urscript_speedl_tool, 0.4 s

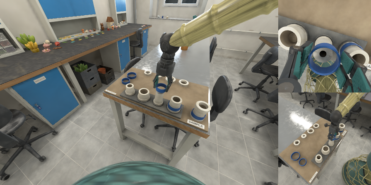R 134 367 468, 0 100 1, 88 1 -47, 61. Base. Camera 1401, 0 67 74, 100 0 0

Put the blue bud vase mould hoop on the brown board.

speedl(in_tool([0.123, 0.113, 0.004, 0.00, 0.00, 0.00]), a=5)
rq_move(141)
set_base([0.000, 0.000, 0.000])
